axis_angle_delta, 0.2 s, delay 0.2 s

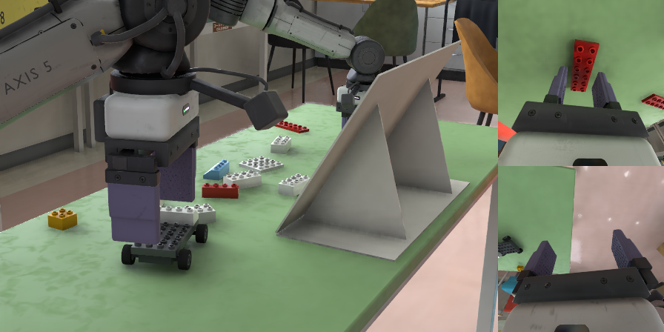R 402 -382 922, 0 0 -100, 0 -100 0, 94. L 519 655 730, 0 0 -100, -91 41 -1, 44. Base. Camera 602 -986 1151, -19 94 -29, 98 20 2

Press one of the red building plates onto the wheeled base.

right position: 0.0 0.0 0.0
left position: -0.1 -0.2 -0.4; rotation: 0.04 0.00 1.00 1.5
base: 0.0 0.0 0.0
